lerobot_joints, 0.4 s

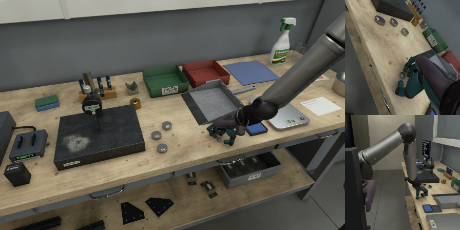R joints 99 59 31 111 19 -20 -55, 252 -446 -4, 0 0 -100, 58 -82 0, 18, tips 17 24 107, 17 70 108, 6 44 74, -10 40 66, -21 39 60. Torso joints 814. Camera 599 49 603, -23 -74 -64, -96 30 0
{"j1.pos": 98.8, "j2.pos": 59.3, "j3.pos": 31.1, "j4.pos": 110.5, "j5.pos": 19.4, "j6.pos": -19.6, "j7.pos": -55.0, "grip.pos": 19, "thumb_x.pos": 17.3, "thumb_y.pos": 23.8, "thumb_z.pos": 106.7, "index_x.pos": 17.2, "index_y.pos": 70.0, "index_z.pos": 107.7, "middle_x.pos": 6.2, "middle_y.pos": 43.6, "middle_z.pos": 74.3, "ring_x.pos": -10.1, "ring_y.pos": 40.1, "ring_z.pos": 66.4, "little_x.pos": -21.0, "little_y.pos": 39.1, "little_z.pos": 59.8, "t1.pos": 813.9}

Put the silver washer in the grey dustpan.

{"j1.pos": 98.8, "j2.pos": 59.6, "j3.pos": 31.0, "j4.pos": 110.4, "j5.pos": 19.4, "j6.pos": -19.7, "j7.pos": -55.0, "grip.pos": 11, "thumb_x.pos": 17.3, "thumb_y.pos": 28.7, "thumb_z.pos": 106.7, "index_x.pos": 17.2, "index_y.pos": 64.8, "index_z.pos": 108.4, "middle_x.pos": 6.2, "middle_y.pos": 43.6, "middle_z.pos": 74.4, "ring_x.pos": -10.2, "ring_y.pos": 40.1, "ring_z.pos": 66.5, "little_x.pos": -20.7, "little_y.pos": 39.2, "little_z.pos": 59.9, "t1.pos": 813.8}
